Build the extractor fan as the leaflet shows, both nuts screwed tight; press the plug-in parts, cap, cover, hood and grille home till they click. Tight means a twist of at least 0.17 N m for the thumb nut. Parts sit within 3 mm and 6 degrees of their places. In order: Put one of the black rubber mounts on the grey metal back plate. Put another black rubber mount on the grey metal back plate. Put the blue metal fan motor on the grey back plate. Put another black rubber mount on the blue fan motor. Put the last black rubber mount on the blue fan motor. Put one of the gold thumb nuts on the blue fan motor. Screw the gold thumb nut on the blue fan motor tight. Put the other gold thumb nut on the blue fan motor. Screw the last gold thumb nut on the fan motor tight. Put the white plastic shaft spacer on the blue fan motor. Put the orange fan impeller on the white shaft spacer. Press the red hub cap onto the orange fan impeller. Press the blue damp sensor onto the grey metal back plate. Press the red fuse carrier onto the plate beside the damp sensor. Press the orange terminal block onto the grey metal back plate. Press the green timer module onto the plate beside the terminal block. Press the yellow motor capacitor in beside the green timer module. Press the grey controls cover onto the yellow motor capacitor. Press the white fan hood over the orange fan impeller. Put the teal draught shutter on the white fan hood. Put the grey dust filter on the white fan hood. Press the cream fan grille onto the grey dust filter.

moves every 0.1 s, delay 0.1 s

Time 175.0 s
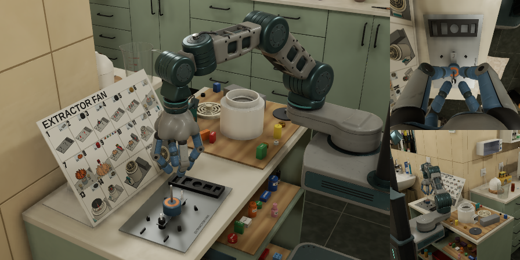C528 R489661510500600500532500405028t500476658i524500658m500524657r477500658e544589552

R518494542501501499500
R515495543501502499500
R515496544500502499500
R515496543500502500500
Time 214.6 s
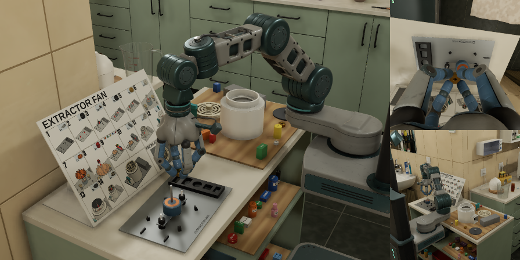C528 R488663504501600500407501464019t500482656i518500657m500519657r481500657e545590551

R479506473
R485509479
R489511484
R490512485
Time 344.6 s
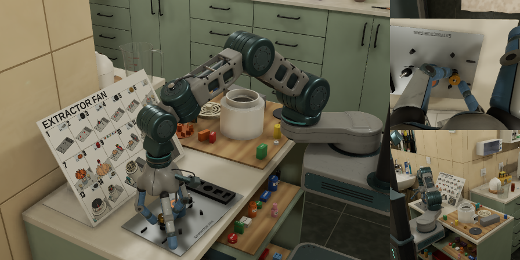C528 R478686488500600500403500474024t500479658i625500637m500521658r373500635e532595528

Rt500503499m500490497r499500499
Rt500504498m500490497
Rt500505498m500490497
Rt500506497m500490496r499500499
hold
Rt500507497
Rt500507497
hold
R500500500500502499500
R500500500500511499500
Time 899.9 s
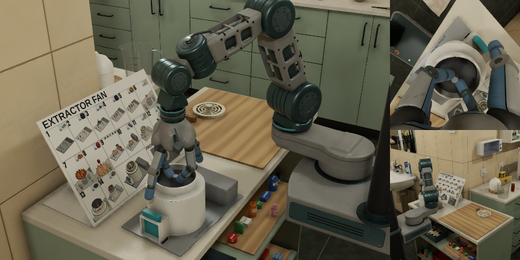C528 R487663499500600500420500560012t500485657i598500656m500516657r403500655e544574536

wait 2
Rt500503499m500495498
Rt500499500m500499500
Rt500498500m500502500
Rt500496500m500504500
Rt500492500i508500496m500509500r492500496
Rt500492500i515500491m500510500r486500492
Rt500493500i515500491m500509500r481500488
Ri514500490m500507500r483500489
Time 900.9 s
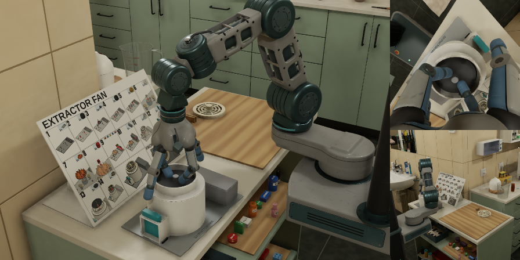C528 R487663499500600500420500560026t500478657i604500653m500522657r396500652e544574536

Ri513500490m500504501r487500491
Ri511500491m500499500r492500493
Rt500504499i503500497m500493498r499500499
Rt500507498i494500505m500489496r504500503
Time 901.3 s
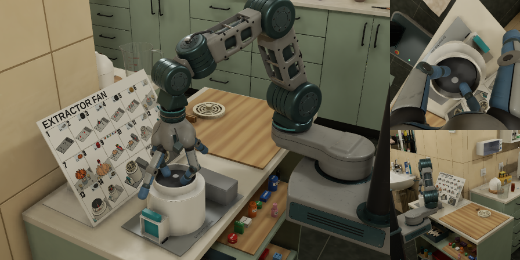C528 R487663499500600500420500560034t500474657i621500641m500527657r378500640e544574536

Rt500506498i493500505r507500506
Rt500504499i493500505m500494498r507500505
Rt500497502i507500495m500505503r495500495
R500496500t500495502i509500493m500507504r492500493
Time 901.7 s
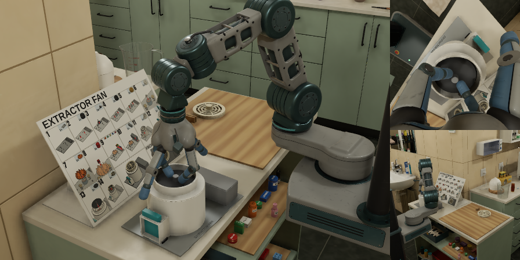C528 R487663499501600500420500560018t500481655i615500645m500517653r384500645e544574536

R501489500t500495502
R501484500
R500483500
R500483500
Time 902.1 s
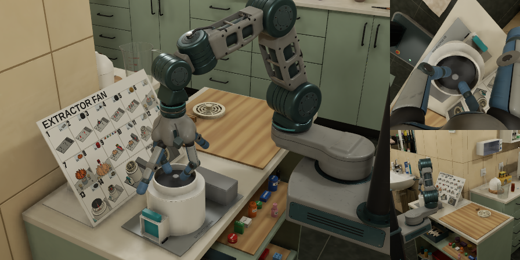C528 R487659499500600500420500560029t500476657i624500638m500524657r376500638e545573536

R500483499
R500487499
R500494500
hold
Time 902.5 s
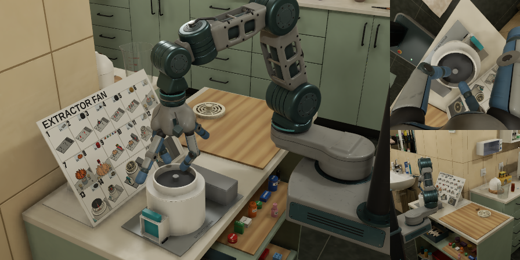C528 R487652499500600500420500560030t500475657i624500638m500524657r375500638e546572537

hold
hold
Rt500497501i498500501m500504501r502500501
Rt500481505i491500507m500520505r509500507
Rt500462506i481500513m500543506r519500514
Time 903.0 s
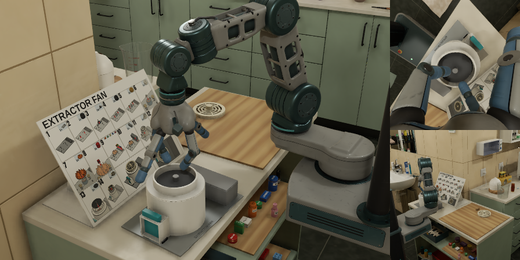C528 R487652499500600500420500560034t500473658i623500639m500526658r377500639e546572537

Rt500450502i476500515m500551503r522500514
Rt500457497i478500513m500541498r522500513
Rt500473495m500529494r515500508
Rt500483495m500520494
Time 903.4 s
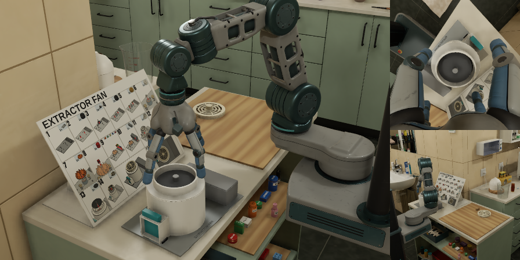C528 R487652499500600500420500560140t500418661i598500655m500578662r401500654e546572537

hold
hold
R508500517t500511499i487500500m500489499r513500500
R516500533t500512500m500488500
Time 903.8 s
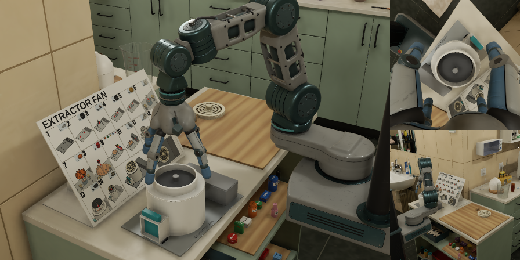C528 R487652499501600500420500560160t500407658i594500657m500593657r407500657e546572537

R520499541t500511500i489500500m500489500r511500500
R519499541t500511500i489500500m500489500r511500500
R519500540t500511500i489500500m500489500r511500500
R519500541500501500500t500511500i489500500m500489500r511500500
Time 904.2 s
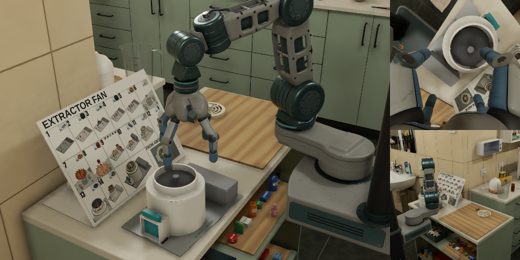C528 R495652517500600500420500560134t500424658i578500658m500577658r423500658e556570547

R519500540t500511500i489500500m500489500r511500500
R519499540t500511500i489500500m500489500r511500500
R518499540t500511500i489500500m500489500r511500500
R518500540t500511500i489500500m500489500r511500500
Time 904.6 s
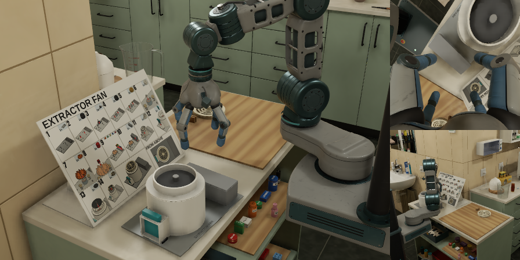C528 R503652534500600500420500560106t500438658i564500658m500564658r436500658e569569556

R519500540t500512500i489500500m500489500r511500500
R519500540t500512500i489500500m500488500r512500500
R519500540t500512500i488500500m500488500r512500500
R517500540t500513500i488500500m500488500r512500500
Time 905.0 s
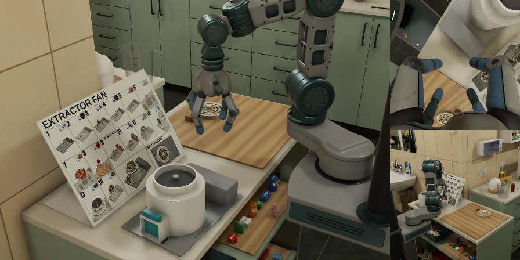C528 R511652551500600500420500560078t500453658i551500658m500550658r449500658e579568561

R510502540t500513500i487500500m500487500r513500500
R503506540501501500500t500512500i487500500m500487500r513500500
R499508541501502500500t500506500i487500500m500487500r513500500
R499508542t500504499i494500499m500494499r506500499
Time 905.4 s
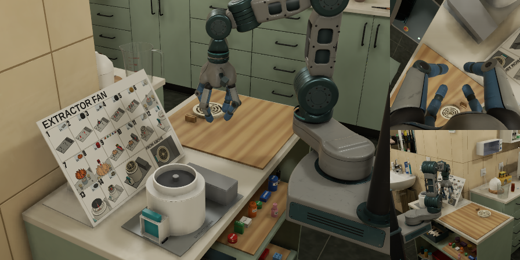C528 R515653569500600500421500561047t500469658i536500658m500535658r464500658e585568563

R500508541500502500500i497500499
R499508540t500505499i495500498m500495498r505500498
R499508540501502500500t500501500i497500500m500498500r503500500
R499508541t500502499i496500499m500496499r504500499e490504515
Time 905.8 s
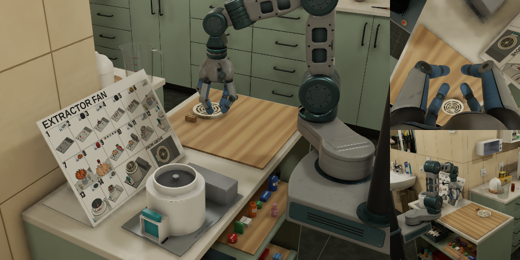C528 R515657587500600499422500563037t500473657i530500657m500529657r471500657e581569566

R499508540501501500500t500498501i500500501m500500501r500500501
R500509540501502500500
R499509540
R499508540
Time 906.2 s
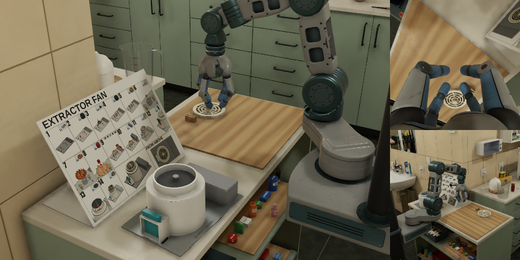C528 R515661604501600500424501564038t500472658i529500657m500528657r471500657e576571573

R500508540500502501500
R499508540
R499508541501502500500
R499508540
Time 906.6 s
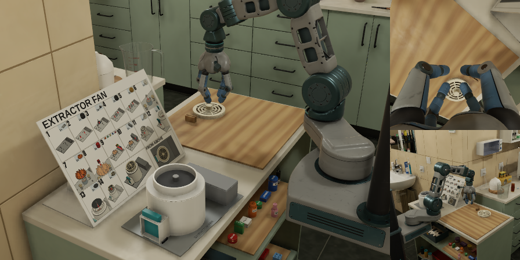C528 R514664622500600499425501566038t500471658i529500658m500528658r471500658e570574581

R497511537
R496515534
R495517533
R494517532
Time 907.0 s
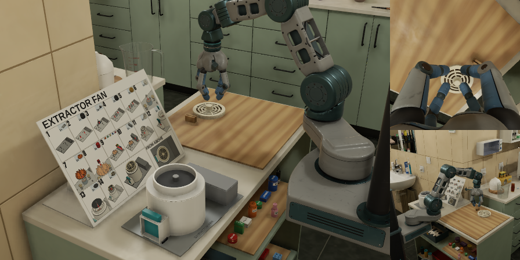C528 R513670637501600500425501567038t500471658i529500658m500528658r471500658e564580591

R494516532
R495515530
R497509519
R499503507
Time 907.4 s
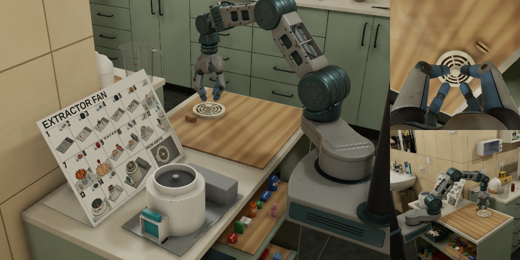C528 R511676651501600500426501567038t500471658i529500658m500528658r471500658e558588600

hold
hold
hold
R499505499t500503499i497500499m500497499r503500499
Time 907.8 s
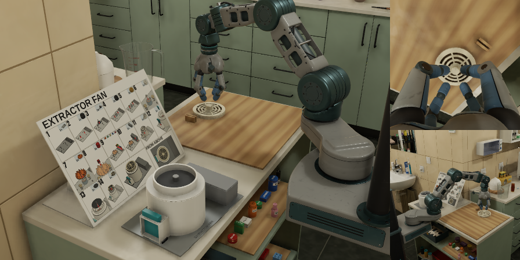C528 R511676651500600500425500567038t500471658i529500658m500528658r471500658e557589601

R499510499t500506498i491500497m500491497r509500497
R500513500t500503499i497500499m500497499r503500499
R500512501t500505498i492500497m500493497r508500497
R500512501t500498501i502500502m500503502r497500502
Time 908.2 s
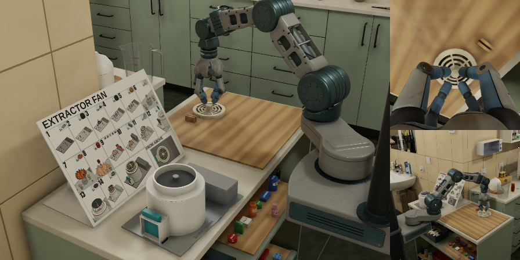C528 R511681651500600500425500567028t500476656i524500656m500523656r476500656e557590601

R500512501i503500502m500503502r497500502
R500507500
hold
R500500500
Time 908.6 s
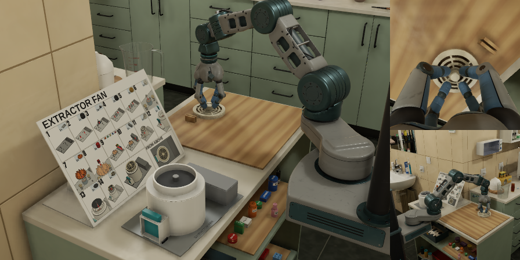C528 R511684652500600500425500567032t500474657i526500658m500525657r475500658e556592602

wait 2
R500500500
R501501500
R501502501
R501502501
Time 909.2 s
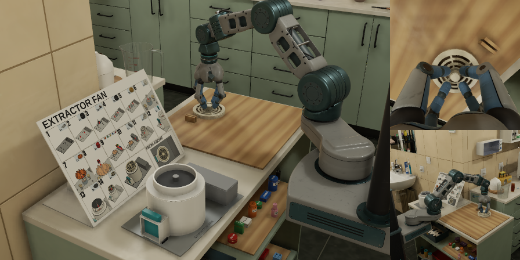C528 R511685652500600500425500567032t500474657i526500658m500525658r474500658e556592602

R500502501
R500502501
R500502500
R500501500
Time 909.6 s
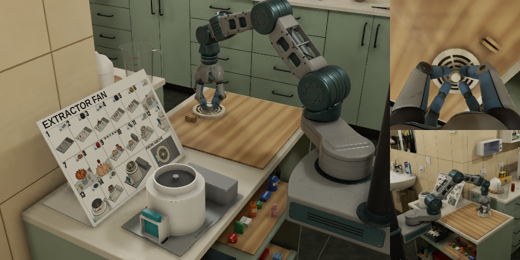C528 R511686652500600500425500567032t500474657i526500658m500525658r474500658e556593603

R500501500
R500502500
R500502500
R500501500
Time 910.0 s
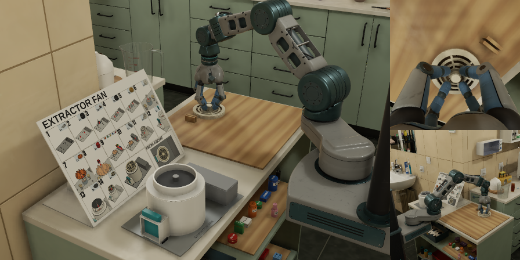C528 R511687652500600500425500567032t500474657i526500658m500525658r474500658e556593603

R500501500
R500502500
hold
R500502500
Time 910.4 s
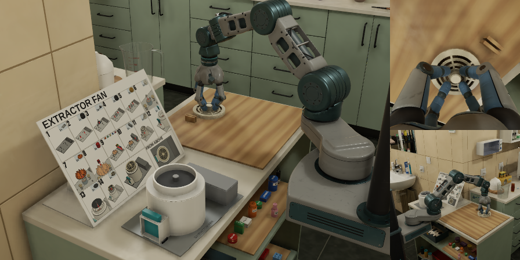C528 R511687652500600500425500567032t500474657i526500658m500525658r474500658e555593603

hold
R500500500m500501500
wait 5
Rt500505500i495500500m500495500r505500500
hold
R500500499t500505500i495500500m500495500r501500500
Rt500505500i500500499m500495500
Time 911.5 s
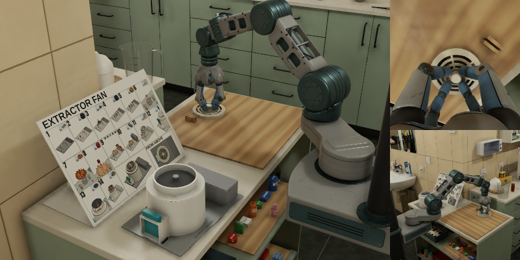C528 R511687652500600500426500567026t500477657i524500658m500523657r476500658e555593603

Rt500505500i500500499m500495500r500500499
Rt500501500i497500499m500499500r503500499
Rt500504498i491500497m500494497r509500497
Rt500508495i485500494m500487493r515500494
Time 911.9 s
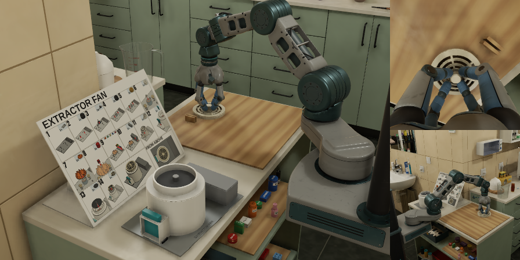C528 R511687652500600500425500567020t500481658i524500658m500520658r476500658e555593603

Rt500509495i484500493m500485492r514500493
Rt500507497i488500495m500488494r507500497
Rr505500497
hold
hold
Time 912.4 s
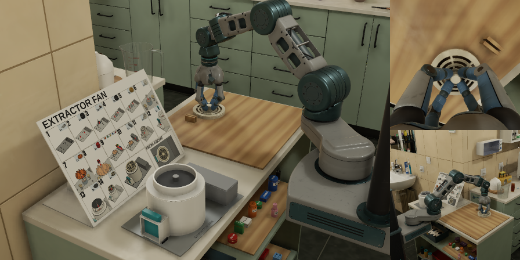C528 R511687652500600500425500567019t500481657i521500657m500519657r483500655e555593603

R500498500
R500496500
R500495500
R500494500
R500493500
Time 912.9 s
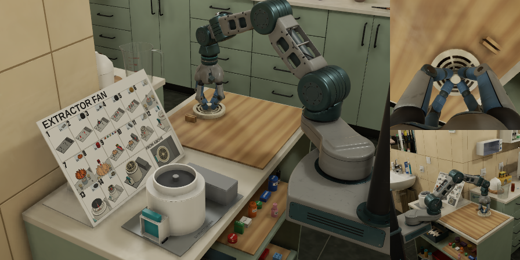C528 R511686652500600500425500567019t500481657i521500657m500519657r483500655e556592603

R500491500
R500490500
R500491500
R500491500
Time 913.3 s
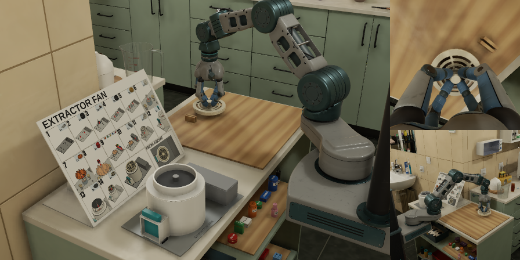C528 R511682652500600500425500567018t500481657i521500657m500519657r483500655e556591602

R500491500
R500494500
hold
hold
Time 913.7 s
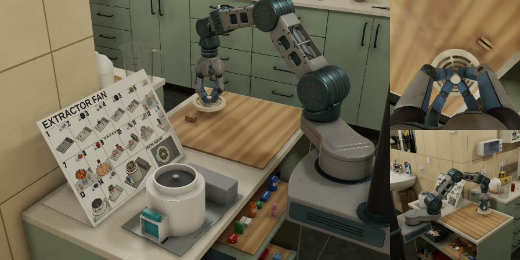C528 R511679652500600500425500567018t500481657i521500657m500519657r483500655e557590601

hold
hold
R504490485
R507480471r505500498
R509475464t500507496i487500494m500487494
